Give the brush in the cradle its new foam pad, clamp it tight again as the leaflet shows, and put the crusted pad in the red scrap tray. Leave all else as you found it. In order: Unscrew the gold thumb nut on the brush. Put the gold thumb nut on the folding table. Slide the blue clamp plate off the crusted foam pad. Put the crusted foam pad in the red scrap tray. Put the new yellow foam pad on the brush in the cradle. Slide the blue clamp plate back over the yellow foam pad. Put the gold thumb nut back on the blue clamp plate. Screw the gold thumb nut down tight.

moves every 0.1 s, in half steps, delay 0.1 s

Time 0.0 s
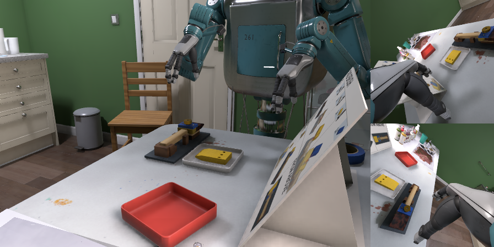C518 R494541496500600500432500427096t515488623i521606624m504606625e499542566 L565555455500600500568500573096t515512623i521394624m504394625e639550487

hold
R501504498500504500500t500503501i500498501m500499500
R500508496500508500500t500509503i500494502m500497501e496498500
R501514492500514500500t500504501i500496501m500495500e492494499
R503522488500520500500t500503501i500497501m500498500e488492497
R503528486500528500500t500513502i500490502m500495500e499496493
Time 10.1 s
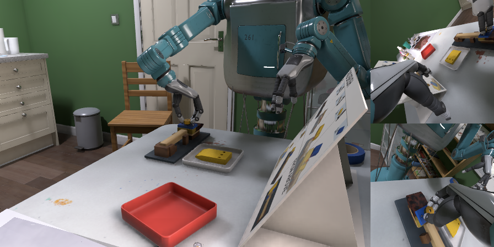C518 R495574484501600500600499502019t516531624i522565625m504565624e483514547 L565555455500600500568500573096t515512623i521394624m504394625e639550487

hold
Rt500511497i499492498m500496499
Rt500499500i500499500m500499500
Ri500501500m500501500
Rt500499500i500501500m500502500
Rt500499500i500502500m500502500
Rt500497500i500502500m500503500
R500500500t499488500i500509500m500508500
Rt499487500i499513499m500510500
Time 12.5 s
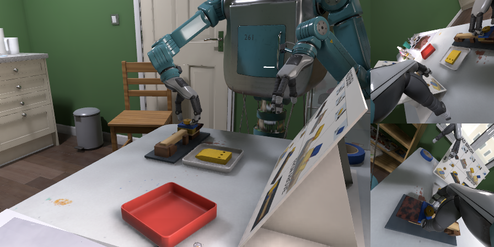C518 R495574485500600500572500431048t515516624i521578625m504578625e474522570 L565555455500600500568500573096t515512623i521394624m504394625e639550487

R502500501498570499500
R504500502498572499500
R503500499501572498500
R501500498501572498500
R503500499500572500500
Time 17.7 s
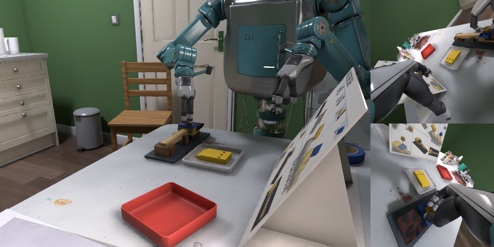C518 R496574485500600500499500400019t516531624i522564625m504565625e477530579 L565555455500600500568500573096t515512623i521394624m504394625e639550487

R497500501503444499500
R497500501502444501500
R496500500500442500500
R496498498500442500500i498489496m500494498
R496498498500442500500
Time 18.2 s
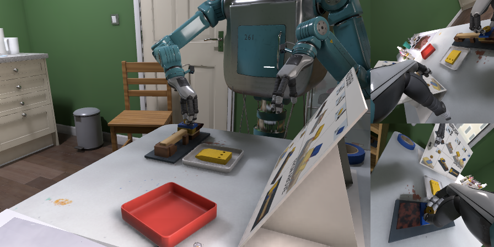C518 R495574485500600500544500410019t515531624i522564625m504565625e473523575 L565555455500600500568500573096t515512623i521394624m504394625e639550487

R498498499500442500500
R498498499500444500500
R499498497500444500500t500517495i500487496
R499500497500442500500
R498500499500442500500
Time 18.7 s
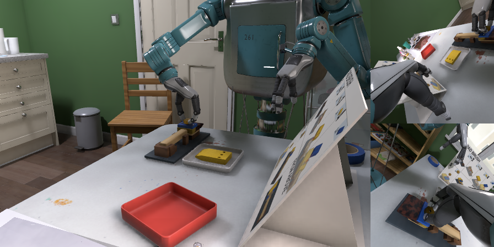C518 R495574485500600500582500443019t516531624i521565625m504565625e475520565 L565555455500600500568500573096t515512623i521394624m504394625e639550487

R498500499500444500500
R499498497499448502500
R501498498499456502500
R501500498501466503500t500515495i499488497
R500500500502476501500
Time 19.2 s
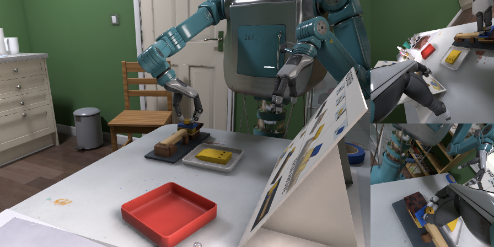C518 R495573484501600500599499489019t515531624i522564625m504565625e481515551 L565555455500600500568500573096t515512623i521394624m504394625e639550487

R498500499500486500500i499489497
Rt499514495m501495498
R500500500t499512496i499490497
Ri499491497m501496499
hold
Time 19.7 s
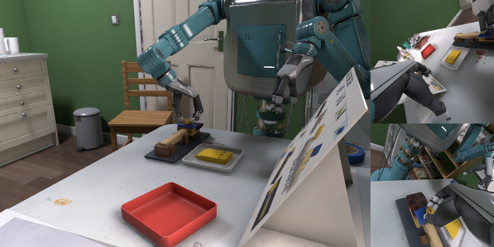C518 R495573484500600500600500504019t515530624i521564626m504565625e483513547 L565555455500600500568500573096t515512623i521394624m504394625e639550487

Rt500506498i500495498m500498499
Rt500501500i501500500m499500500
Rt500499500i500501500m500501500
Rt500499500i500502500m500502500
Rt500498500i499502500m500502500
Rt500497500i500502500m500503500
Rt500491500i500509500m500508500
Rt500490500i500510500m500509500
Ri500508500
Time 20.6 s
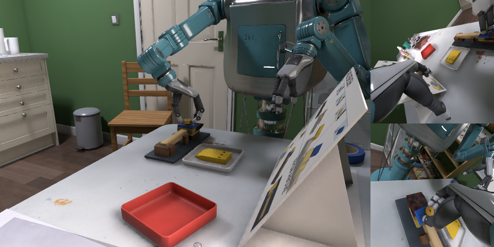C518 R495573484500600500600500504034t515523624i521571626m504572625e483513547 L565555455500600500568500573096t515512623i521394624m504394625e639550487

hold
hold
hold
R500500500500506500500
R500500500500516500500e484500517
R500500500500528500500
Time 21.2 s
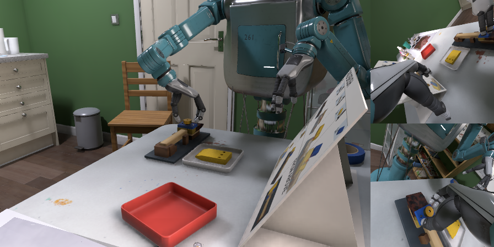C518 R495573484500600500600500503045t515518624i521577626m504577625e483514547 L565555455500600500568500573096t515512623i521394624m504394625e639550487

R500500500500542500500
R502500501500554500500
R499500502500564500500
R501500503500568500500
R501500503498570499500
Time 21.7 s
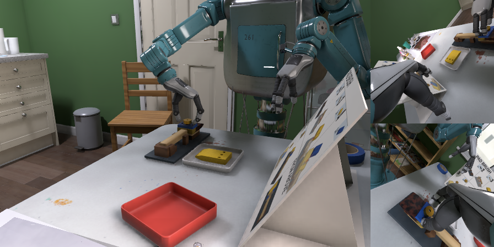C518 R495574484499600500590501457045t515518624i521577626m504577625e476517559 L565555455500600500568500573096t515512623i521394624m504394625e639550487

R502500501498572499500
R502502501499572497500
R504502502501570498500
R504502502501570498500
R503500499500572500500
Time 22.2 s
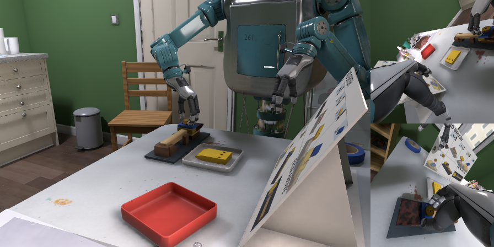C518 R495574485500600500547501412045t515518624i521577626m504577625e472522574 L565555455500600500568500573096t515512623i521394624m504394625e639550487

R501500498500572500500
R503500499500572500500
R503500499500572500500
R501500498499572502500
R501502498499572502500
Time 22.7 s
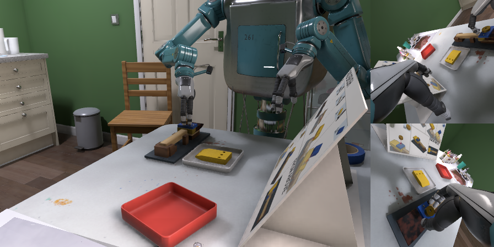C518 R496574485500600501491501400045t515518624i521577626m504577625e477529578 L565555455500600500568500573096t515512623i521394624m504394625e639550487

R501502498500572500500e539530473
R503500499500572500500
R503500499500572500500
R503500497502572501500
R501502498502570501500
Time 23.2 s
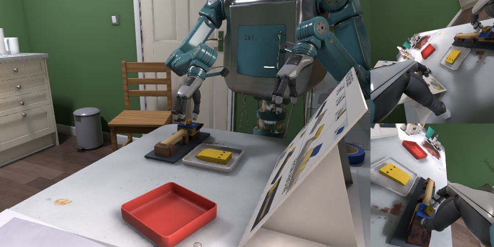C518 R496574484501600499428500431045t515518624i521577626m504577625e488537571 L565555455500600500568500573096t515512623i521394624m504394625e639550487

R501502498502570501500
R501502498502568501500e547502448
R503502499502560501500
R501500498501548503500
R500500500502536501500
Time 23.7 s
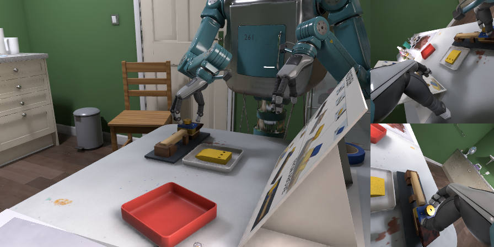C518 R497574484501600500402500478045t515518624i521577626m504577625e501539559 L565555455500600500568500573096t515512623i521394624m504394625e638550487

R500500500502522501500
R500500500500510500500
hold
hold
Rt500503501i500497500m500497500
Rt500508501i500491500m500491500
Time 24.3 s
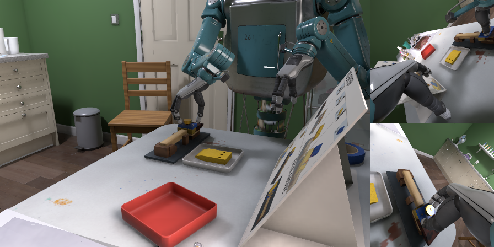C518 R497574484500600500400500497045t515518624i521577626m504577625e505539555 L565555455500600500568500573096t515512623i521394624m504394625e639550487

Rt500512500i500487500m500488500
Rt500503500i500498500m500499500
Rt500509498i499495499m500498499
Rt501515496i499491497m500497498
Rt502524492i499483495m500490497
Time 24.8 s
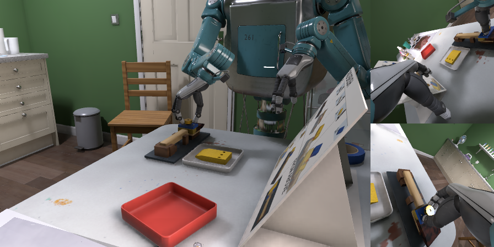C518 R497574484500600500400500496028t515526624i521569626m504570625e505539555 L565555455500600500568500573096t515512623i521394624m504394625e639550487

Rt502519494
R500500500500498500500t501515495i500487496m500494498
R500500500500492500500t501511497i500490497m501496499
R502500501500482500500
R499500502500470500500
R499500502500458500500m500496499
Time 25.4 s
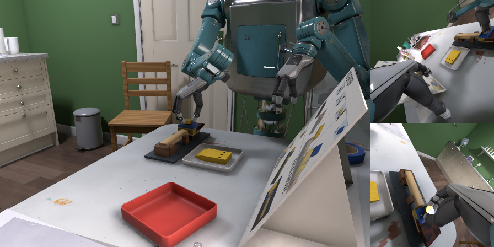C518 R497574483500600500400500490020t516531623i522565625m504566624e504539556 L565555455500600500568500573096t515512623i521394624m504394625e639550487

R499500502500448500500
R501498503500442500500e453494541
R499500502500440500500
R499500502500440500500
R499498502500440500500t500515495i499490497
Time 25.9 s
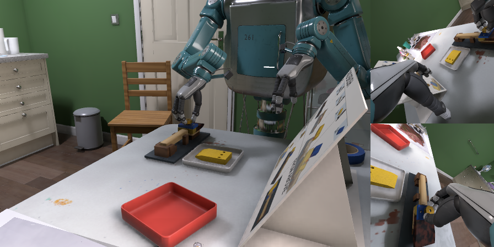C518 R496574484500600500415500447020t516531623i522565625m504566625e493539566 L565555455500600500568500573096t515512623i521394624m504394625e639550487

R499498502501438498500t501517494i499488496m500495498
R499498502501438498500t501519493i499487496m500494498
R498498499498440499500e455472531
R497498501498440499500t501519494i499485496m501493498
R497498501501440498500
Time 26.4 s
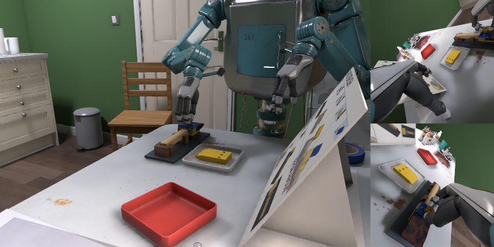C518 R496574484500600501451500413019t516532623i521565625m504566625e482534575 L565555455500600500568500573096t515512623i521394624m504394625e639550487

R497500501501440498500
R497500501498440499500
R497500501498438499500i499487496
R497500501500438500500t500518494i499488496m500494498
R498498499500440500500t500515495i499490496m500495498
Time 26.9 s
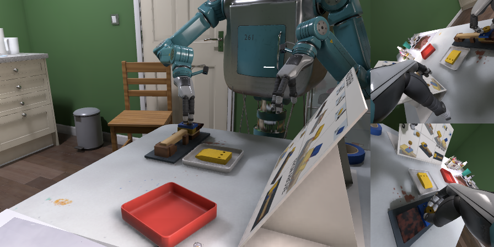C518 R496574485500600500504500400019t516531624i521565625m504565625e474526578 L565555455500600500568500573096t515512623i521394624m504394625e639550487

R498498499501440498500t500516494i499489496
R498498499501438498500
R498498499500438500500
R498498499500438500500t501520493i500486496m500493498
R498498499500438500500
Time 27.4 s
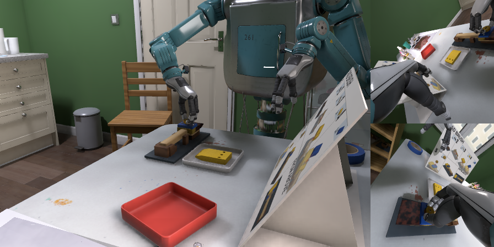C518 R495574485500600500560500420019t516531623i521565625m504565625e471520573 L565555455500600500568500573096t515512623i521394624m504394625e638550487

R498498499500438500500
R498500499500438500500t500520493
R498500499499438502500
R498500499499440502500t500516495i499489497m501494498
R499498497500446500500t500518494i499488496
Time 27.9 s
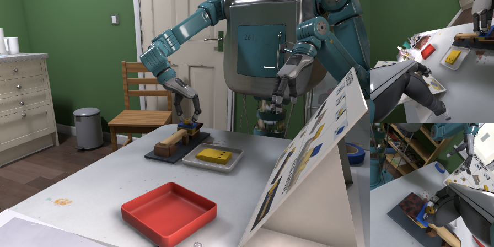C518 R495574485501600500593499464019t516532623i522565625m504565625e476517560 L565555455500600500568500573096t515512623i521394624m504394625e638550487

R499498497502452501500t500517494
R498500499501464503500t500514496i499490497m500495498
R498500499499474502500t500516495i499489497m500494498
R500500500499486502500
Rt500513496i499491497m500495498
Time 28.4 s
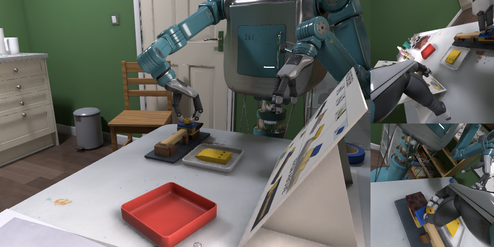C518 R494573484500600500600500500019t516531624i522565625m504565625e482513548 L565555455500600500568500573096t515512623i521394624m504394625e638550487

Rt499510497i499492497m500496498
Ri499493498
hold
Rt500505498i500496499m500498499
Rt501500500i500499500m500499500
Rt500499500i500501500m500501500
Rt500499500i500502500m500502500
Rt500498500i500502500m500502500
Rt500497500i500502500m500503500
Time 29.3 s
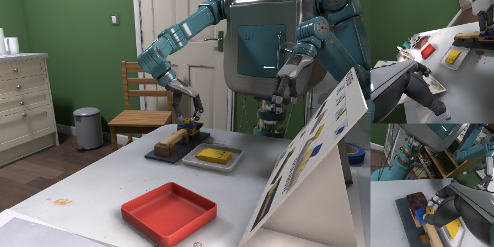C518 R494573484500600500600500504023t516529624i521567625m504567625e482512547 L565555455500600500568500573096t515512623i521394624m504394625e639550487

Rt499491500i500509499m500508500
Rt499489500i500509499m500508500
Ri500507500
hold
hold
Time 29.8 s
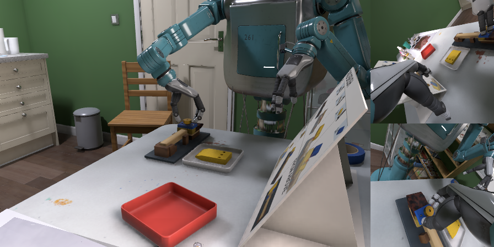C518 R494573484500600500600500504042t515519624i521577625m504576625e482512547 L565555455500600500568500573096t515512623i521394624m504394625e638550487

hold
R500500500501506498500
R500500500501514498500
R500500500500528500500
R502502501499542502500e470512546
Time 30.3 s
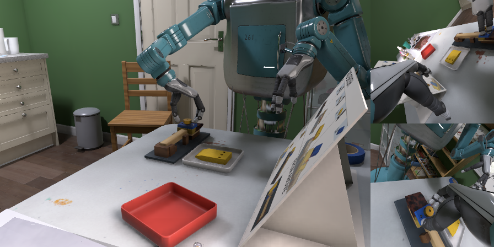C518 R494573484500600500600500497045t515517624i521577625m504576625e482513548 L565555455500600500568500573096t515512623i521394624m504394625e639550487

R501502503500554500500
R501500503500564500500
R501502503498570499500
R502500501498570499500
R502500501499570497500
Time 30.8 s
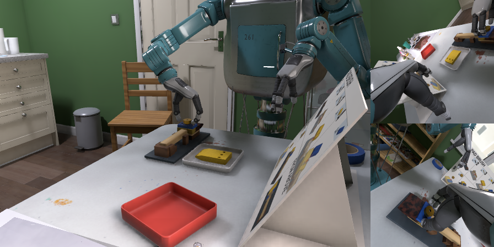C518 R495574485499600500584501446045t515517624i521577625m504576625e474517563 L565555455500600500568500573096t515512623i521394624m504394625e639549487

R502500501501570498500
R504500502500572500500
R504500502500572500500
R504500502498572499500
R503500499500572500500
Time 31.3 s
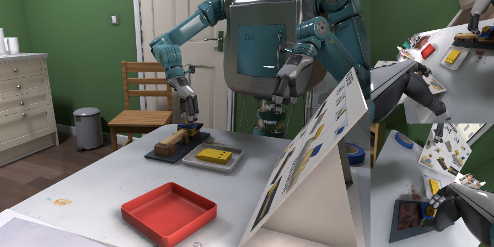C518 R495574485500600500535501406045t515517624i521577625m504576625e471521576 L565555455500600500568500573096t515512623i521394624m504394625e639549487

R501500498500572500500
R501500498500572500500
R501500498498572499500e530534491
R501500498500572500500
R501500498500572500500
